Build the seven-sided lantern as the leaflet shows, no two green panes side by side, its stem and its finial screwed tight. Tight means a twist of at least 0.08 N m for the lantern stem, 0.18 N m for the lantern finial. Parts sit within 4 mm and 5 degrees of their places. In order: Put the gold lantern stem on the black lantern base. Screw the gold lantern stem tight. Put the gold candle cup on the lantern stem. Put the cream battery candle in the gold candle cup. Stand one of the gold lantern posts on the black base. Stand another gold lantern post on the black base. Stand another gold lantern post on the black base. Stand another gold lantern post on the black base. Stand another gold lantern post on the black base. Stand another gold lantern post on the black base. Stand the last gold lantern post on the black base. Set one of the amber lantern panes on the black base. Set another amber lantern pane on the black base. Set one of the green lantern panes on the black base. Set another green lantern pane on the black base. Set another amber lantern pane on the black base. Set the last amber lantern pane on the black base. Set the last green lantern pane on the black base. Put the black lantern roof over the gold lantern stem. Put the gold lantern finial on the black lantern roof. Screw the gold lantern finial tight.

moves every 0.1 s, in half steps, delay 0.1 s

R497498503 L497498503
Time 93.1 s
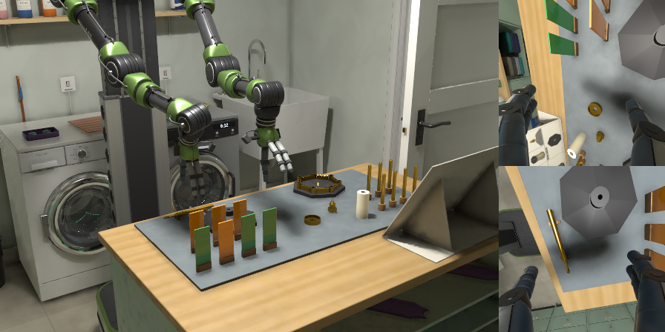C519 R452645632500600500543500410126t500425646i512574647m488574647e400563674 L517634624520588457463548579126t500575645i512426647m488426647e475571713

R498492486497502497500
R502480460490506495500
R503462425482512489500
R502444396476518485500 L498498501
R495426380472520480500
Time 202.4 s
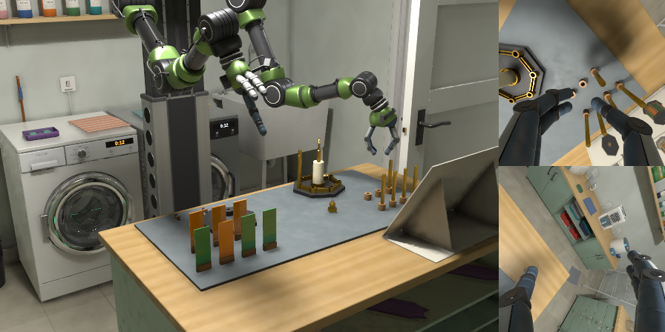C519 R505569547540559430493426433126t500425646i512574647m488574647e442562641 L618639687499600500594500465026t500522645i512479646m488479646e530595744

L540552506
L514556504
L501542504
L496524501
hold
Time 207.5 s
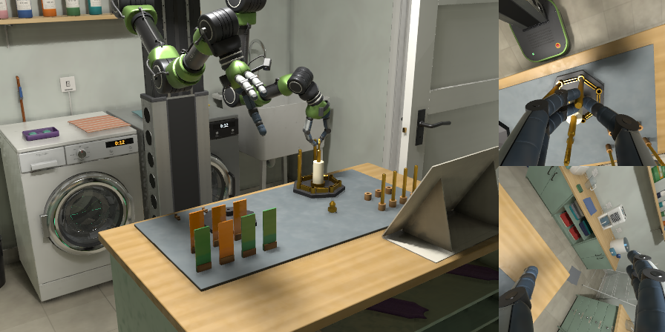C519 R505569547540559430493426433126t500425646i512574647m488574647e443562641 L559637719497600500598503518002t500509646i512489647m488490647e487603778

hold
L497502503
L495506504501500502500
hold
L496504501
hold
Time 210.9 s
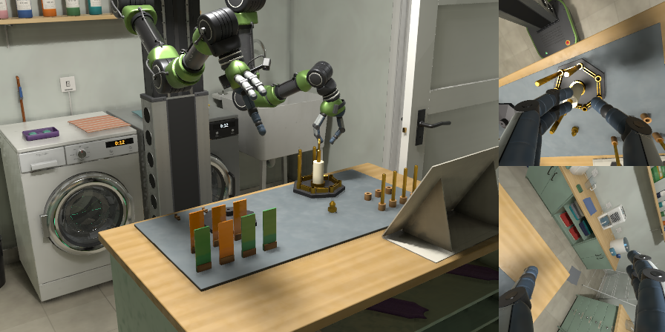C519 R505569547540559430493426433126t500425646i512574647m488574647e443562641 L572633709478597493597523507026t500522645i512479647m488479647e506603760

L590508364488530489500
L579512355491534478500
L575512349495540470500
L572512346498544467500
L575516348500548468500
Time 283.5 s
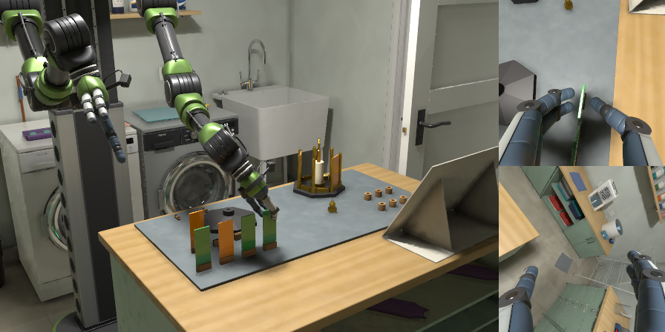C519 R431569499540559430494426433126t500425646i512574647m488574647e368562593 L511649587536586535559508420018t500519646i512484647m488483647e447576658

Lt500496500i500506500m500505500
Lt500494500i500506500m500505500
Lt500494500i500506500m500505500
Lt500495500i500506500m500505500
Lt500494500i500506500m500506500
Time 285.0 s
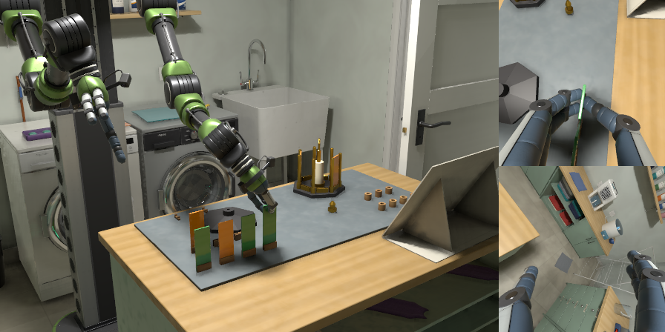C519 R431569499540559430494426433126t500425646i512574647m488574647e368562593 L511644587536586535559508420000t500509645i512494647m488493646e446578660

hold
hold
L499494503
hold
hold
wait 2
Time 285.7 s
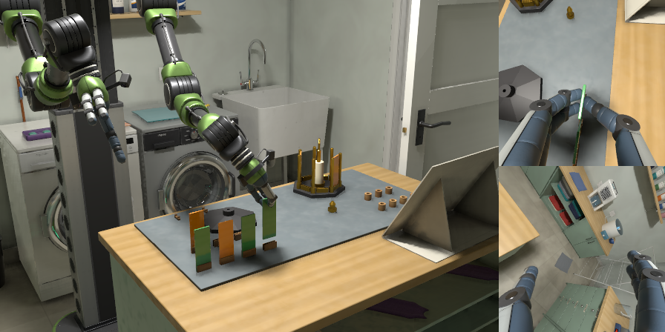C519 R431569499540559430494426433126t500425646i512574647m488574647e368562593 L510641587536586535559508420000t500509645i512494647m488493646e446579661

L504496513490490503500
L513494527479476507500
L526490546464458514500
L537486562453446517500
L546482576444436522500
L549480585440428524500
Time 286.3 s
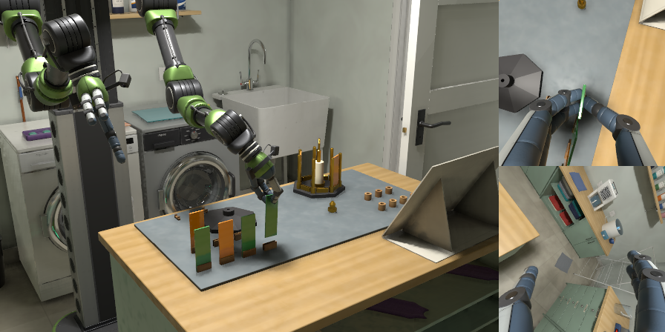C519 R431569499540559430494426433126t500425646i512574647m488574647e368562593 L515639595520596521579497438000t500509645i512494647m488493646e448586671

L550480589437426525500
L549480591436424523500
L547480592436424523500
L545480593436424523500
L543480593436424523500
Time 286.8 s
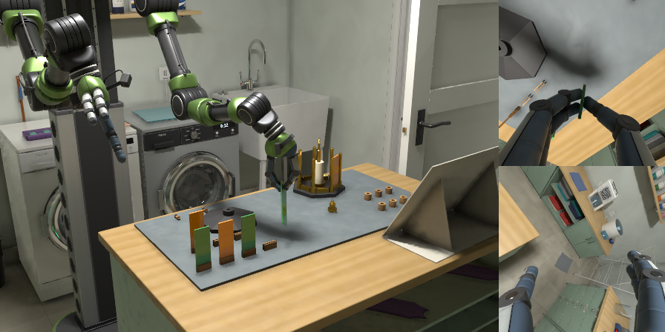C519 R431569499540559430494426433126t500425646i512574647m488574647e368562593 L524636610504599485599494484000t500509645i512494647m488493646e448595689

L539478595436424523500
L539478595438424522500
L537478595438424522500
L538480593438424522500
L537482593436424523500
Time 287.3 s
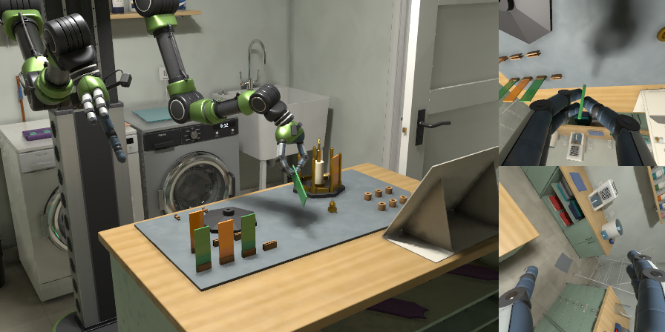C519 R431569499540559430494426433126t500425646i512574647m488574647e368562593 L532632628508583445592515536000t500509645i512494647m488493646e442601705

L537480593436424523500
L533480595435422521500
L533478595437422520500
L533480595437422520500
L535478594437422520500
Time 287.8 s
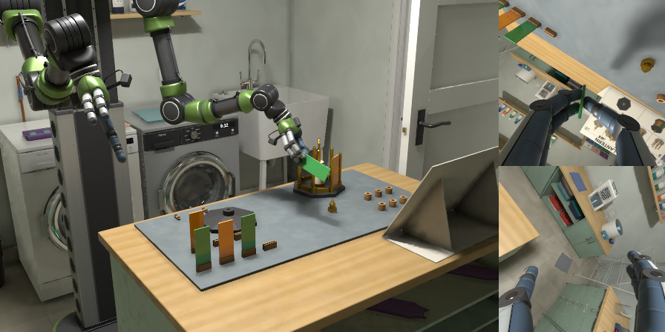C519 R431569499540559430494426433126t500425646i512574647m488574647e368562593 L540627647535555424558550564000t500508645i512494647m488493646e432603715

L535478594437422520500
L532478593437422520500
L530480591437422520500
L528480592435422521500
L526480593435422521500
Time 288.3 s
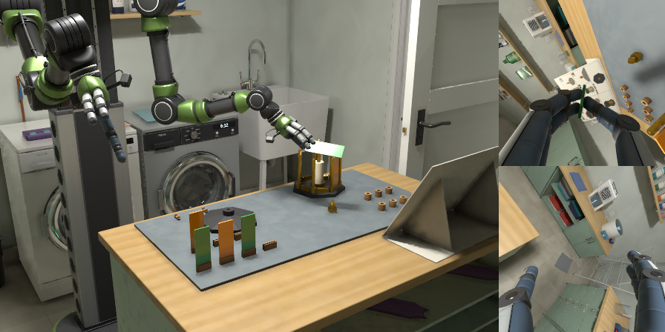C519 R431569499540559430494426433126t500425646i512574647m488574647e368562592 L548622668572528437511586550000t500508645i512494647m488493646e424604719

L522482594435424521500
L522484594437424520500
L520486594437422520500
L518488593435422521500
L515492592435422519500
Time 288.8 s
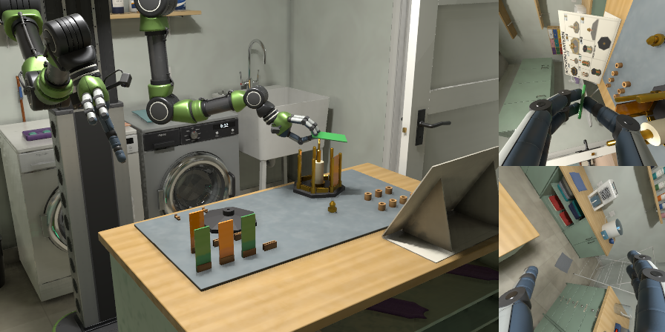C519 R431569499540559430494426433126t500425646i512574647m488574647e368562593 L554619687594519473481598504000t500508645i512494647m488493646e421604720

L513496591435422519500
L506504589434422517500
L499508589434422517500
L490516585434422517500
L484520581434424517500
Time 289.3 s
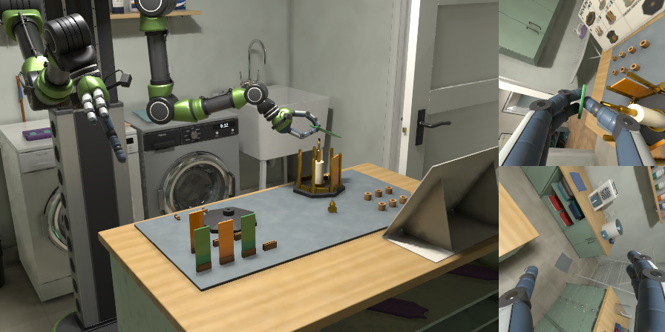C519 R431569499540559430494426433126t500425646i512574647m488574647e368562592 L555620706595529515483584449000t500508645i512494647m488493646e421604720

L478524574434424517500
L475528565434424517500
L472532555434424517500t500482491i500517491
L472536545432424518500
L475540533433426520500
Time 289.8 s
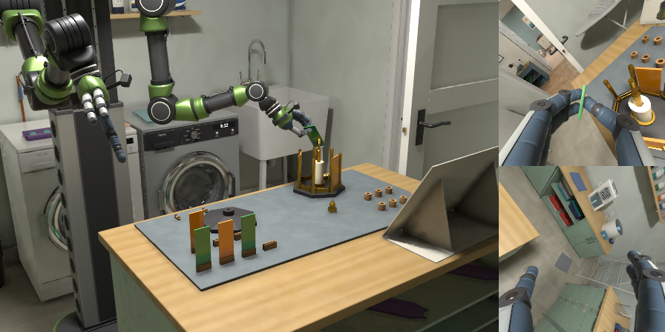C519 R431569499540559430494426433126t500425646i512574647m488574647e368562593 L550627720573553542512551415000t500509645i512494647m488493646e422604720

L480540523431426520500
L485538511432428522500
L490536501435434521500
L495530491447446517500
L501526483461462510500
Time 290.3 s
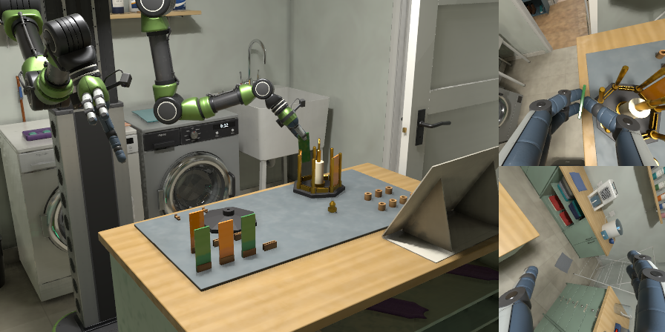C519 R431569499540559430494426433126t500425646i512574647m488574647e368562592 L546635722545579540548517414000t500509645i512494647m488493646e429604720

L503516484
L501508489490490503500
L499500496496498501500
hold
hold
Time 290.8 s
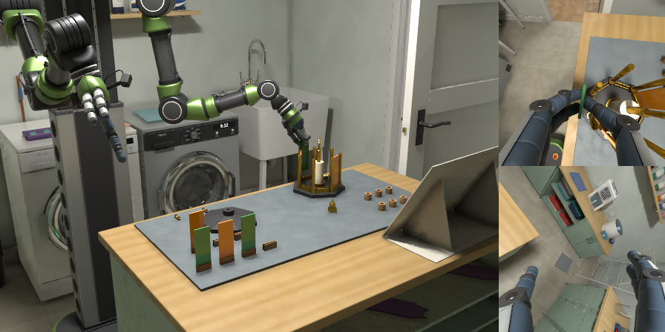C519 R431569499540559430494426433126t500425646i512574647m488574647e368562593 L547638720537586535558508419000t500509645i512494647m488493646e431604719

hold
L502502493500498500500
L506506486
L510508478
L510508478
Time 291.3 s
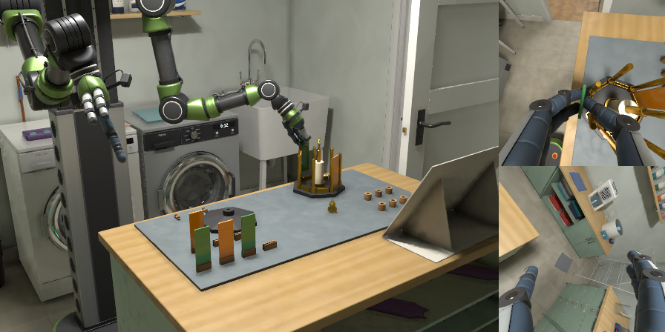C519 R431569499540559430494426433126t500425646i512574647m488574647e368562593 L548639718537586535558508419000t500509645i512494647m488493646e432604719

L510508480
L508508485
L503506491
hold
hold
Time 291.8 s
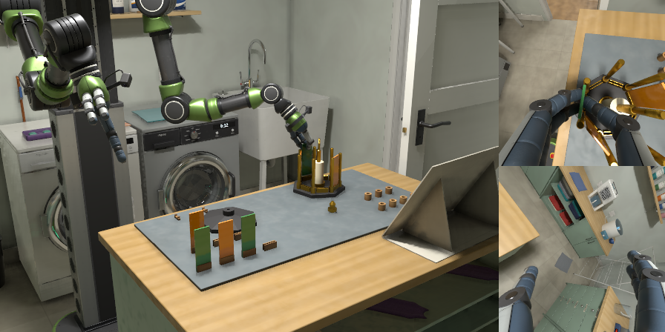C519 R431569499540559430494426433126t500425646i512574647m488574647e368562593 L550641715537586535559508419000t500509645i512494647m488493646e433603719

hold
hold
hold
L498500501
L497500499
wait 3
L497502503
L497506503
L499514503
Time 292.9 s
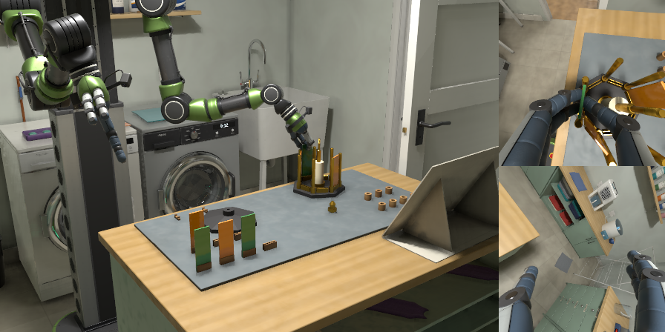C519 R431569499540559430494426433126t500425646i512574647m488574647e368562593 L549641714537586535559508419000t500509645i512494647m488493646e433603719

L498518501
L498520501
L498520501
L498514501
hold
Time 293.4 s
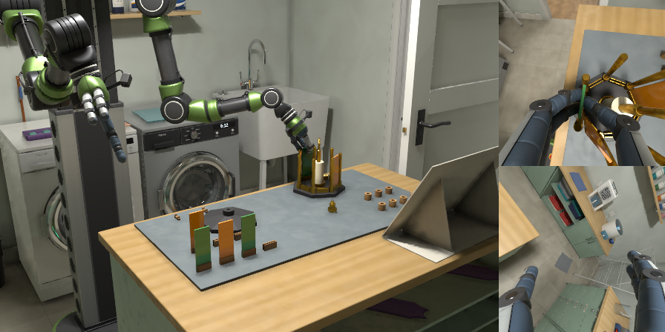C519 R431569499540559430494426433126t500425646i512574647m488574647e368562593 L550645714537586535559508419000t500509645i512494647m488493646e433603719

hold
hold
Lt500491496i500509496m500508497
Lt500500501i500501500m500501500
Lt500501500i500499500m500499500
Lt500502500i500497500m500497500
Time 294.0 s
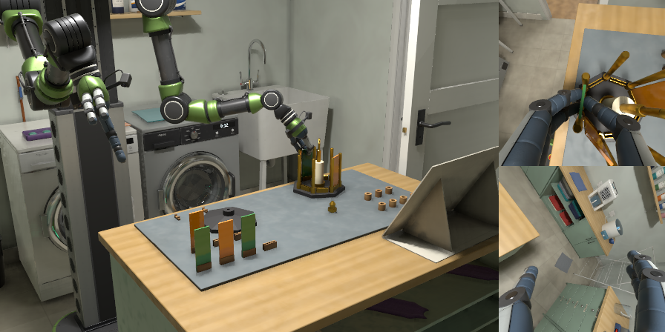C519 R431569499540559430494426433126t500425646i512574647m488574647e368562593 L550645714537586535559508419002t500510645i512492647m488491647e433603719

Lt500503499i500497499m500496499
Lt500508500i500490500m500492500
Lt500509500i500490500m500491500
Lt500506500
Lt500503500
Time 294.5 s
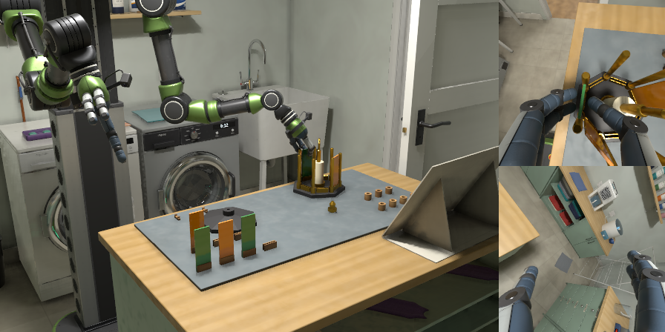C519 R431569499540559430494426433126t500425646i512574647m488574647e368562593 L550646714537586535559508419021t500519645i512482647m488482646e433604719

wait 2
L498496501
hold
L496494499
L489480493
L477456482
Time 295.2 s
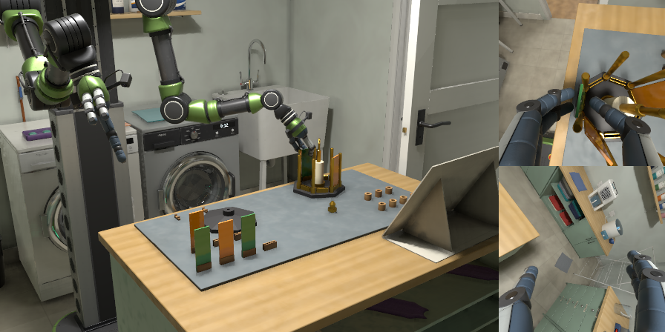C519 R431569499540559430494426433126t500425646i512574647m488574647e368562593 L549645714537586535559508419022t500520645i512481647m488481646e433604719

L473444469513516496500
L477448455532542490500
L482462438549568484500
L484472423561584480500
L487478408564592477500
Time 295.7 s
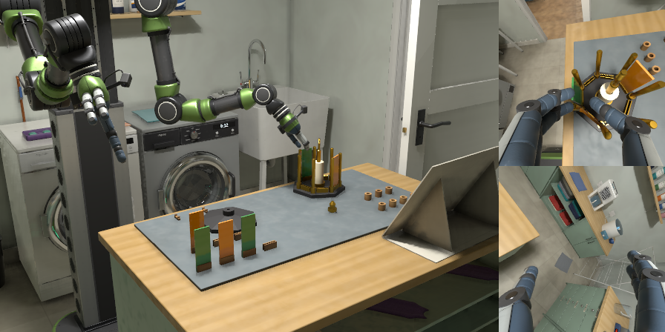C519 R431569499540559430494426433126t500425646i512574647m488574647e368562593 L546636704554574540533524409022t500520645i512481647m488481646e427604719

L486484399566594477500
L486488393566594477500
L486492393566594477500
L486496391566594477500
L483500390566594477500
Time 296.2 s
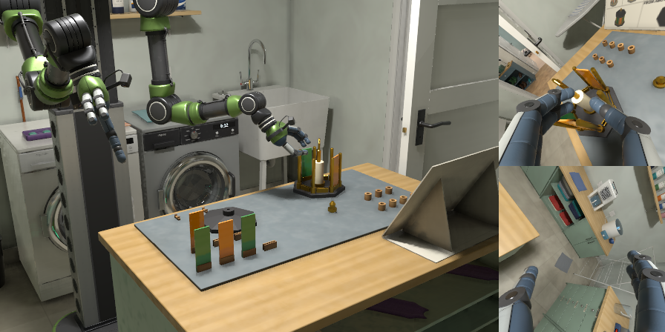C519 R431569499540559430494426433126t500425646i512574647m488574647e368562593 L545633682586547521483565426022t500520645i512481647m488481646e421604720

L479504391566592477500
L478506392565592475500
L472504395565594473500
L467502399564594471500
L461502405565594468500
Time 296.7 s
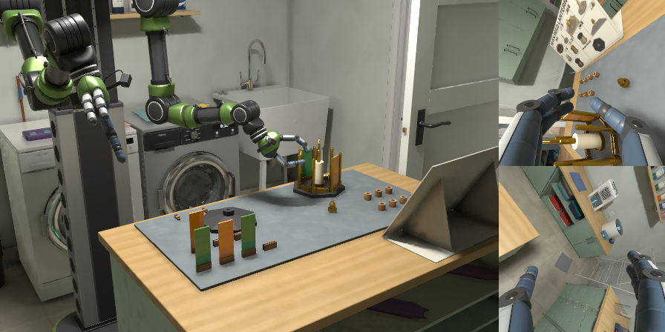C519 R431569499540559430494426433126t500425646i512574647m488574647e368562593 L540633657592529474467594490022t500520645i512481647m488481646e421604720

L457502407564594469500
L455502407563594467500
L453502408563594467500
L451502409563592467500
L450502409565592466500
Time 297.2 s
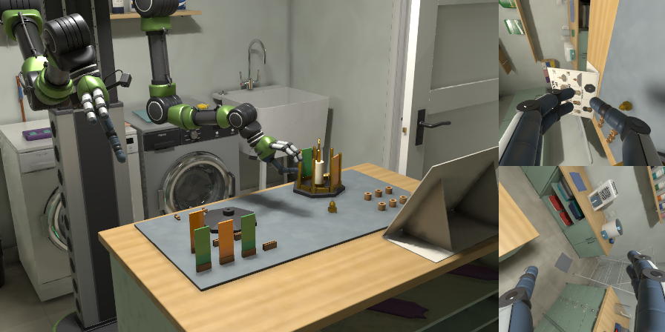C519 R431569499540559430494426433126t500425646i512574647m488574647e368562593 L531634639571531436496591541022t500520645i512481647m488481646e423604718

L449500407563592467500
L447502408563594467500
L447500408562594465500
L447500408564594464500
L445500408562594465500
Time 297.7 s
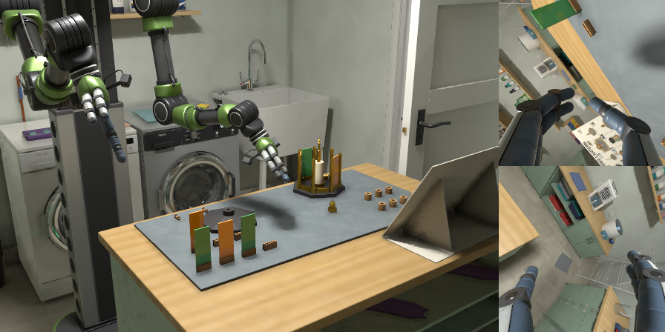C519 R431569499540559430494426433126t500425646i512574647m488574647e368562593 L519635617528555421556557560022t500520645i512481647m488481646e431603711

L446500410562592465500
L447502414562592465500
L447502414562594465500
L449502414563594467500
L449500414560594466500
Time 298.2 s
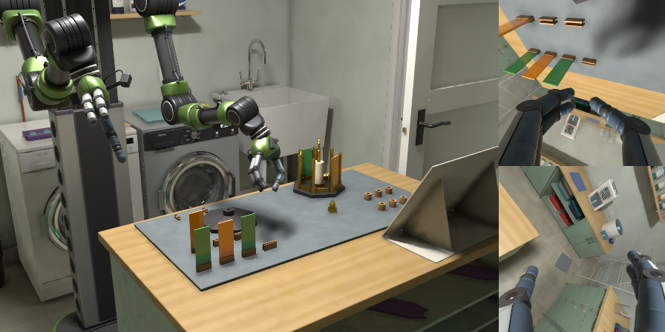C519 R431569499540559430494426433126t500425646i512574647m488574647e368562593 L508637599498584445595518525022t500520645i512481647m488481646e440599696

L451500415560594466500
L452502417560596466500
L456504422561596468500
L458506428560596470500
L462506435560596470500
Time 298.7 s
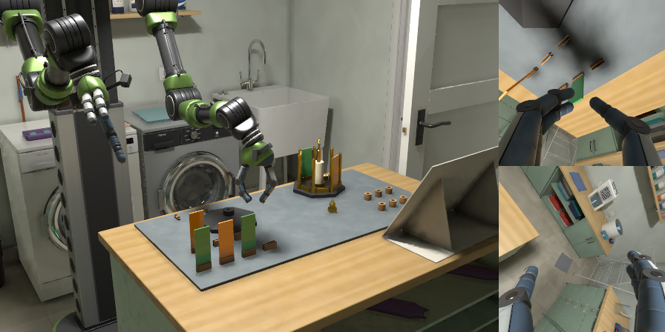C519 R431569499540559430494426433126t500425646i512574647m488574647e368562593 L500638584495599485595500468022t500520645i512481647m488481646e445589675

L465508444560596470500
L471512455555588474500
L477520469546576479500
L487534487533554485500
L499552504
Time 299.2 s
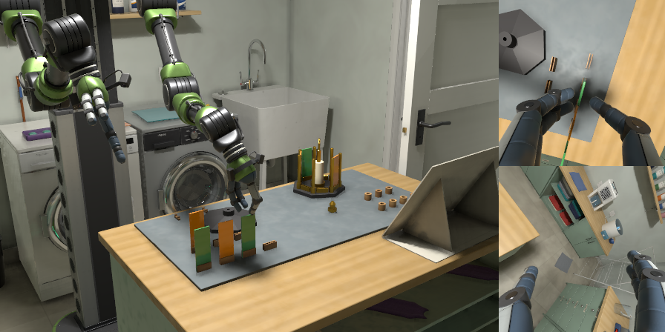C519 R431569499540559430494426433126t500425646i512574647m488574647e368562593 L495643576515597521559509420022t500520645i512481647m488481646e445578659

L506552513507512496500
L506536513
hold
hold
hold
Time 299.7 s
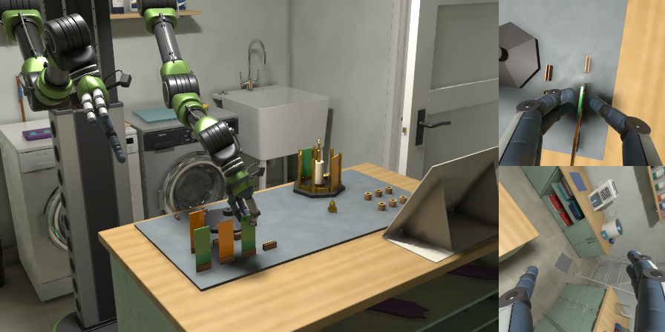C519 R431569499540559430494426433126t500425646i512574647m488574647e368562593 L496649577516596522557509418022t500520645i512481647m488481646e445577659

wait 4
L501496504
hold
hold
hold
Lt500497500i500505500m500504500
Lt500496500
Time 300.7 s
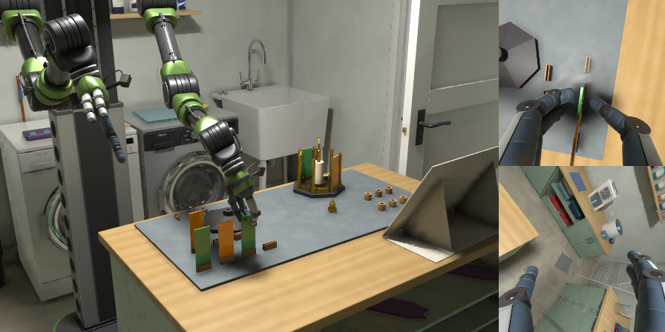C519 R431569499540559430494426433126t500425646i512574647m488574647e368562593 L496649577516596522557509418021t500520645i512482647m488482646e445577659

Lt500496500i500505500m500505500
Lt500496500i500506500m500505500
Lt500496500i500505500m500505500
Lt500496500i500506500m500505500
Lt500496500i500506500m500505500
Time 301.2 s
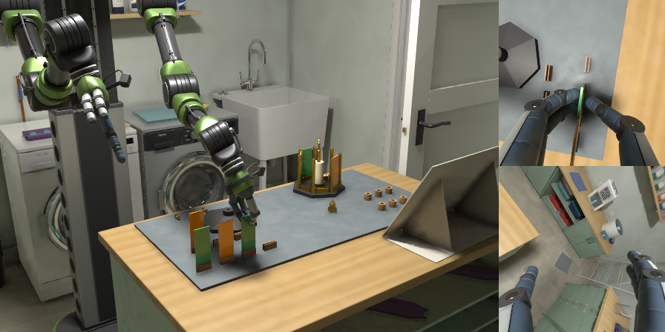C519 R431569499540559430494426433126t500425646i512574647m488574647e368562593 L496649577516596522557509418005t500512645i512491647m488490647e445577659

Lt500496500i500506500m500505500
Lt500496500m500505500
Lt500497499i500504498m500503499
Lt500489495i500510495m500508496
Lt500482490i500515492m500513493
Lt500481489i500516491m500514492
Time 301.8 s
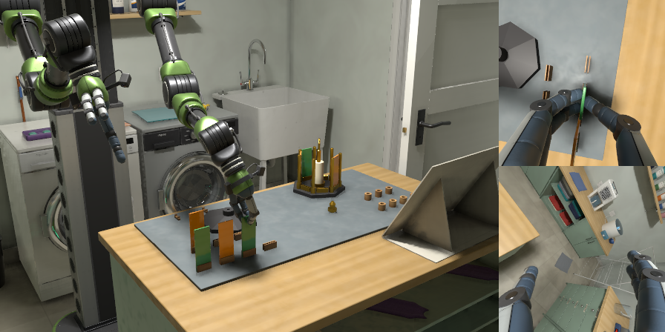C519 R431569499540559430494426433126t500425646i512574647m488574647e368562593 L496649577516596522557509418000t500509644i512494646m488493646e445577659

Lt500481490i500517492m500515493
Li500517492m500515493
L497492503
L497486503
L497476503
L499468504
L499462504
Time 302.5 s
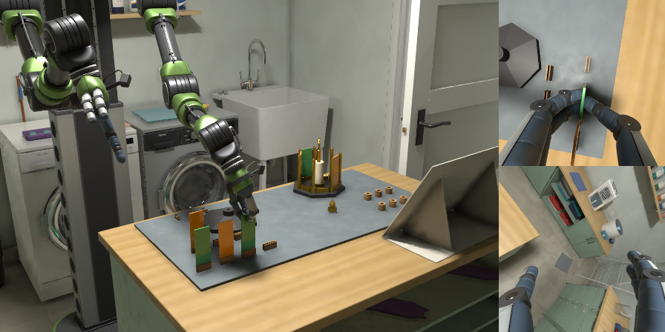C519 R431569499540559430494426433126t500425646i512574647m488574647e368562593 L496646577516596522557509418000t500509644i512494647m488493646e445578659

L499460504
L499468504
hold
hold
hold
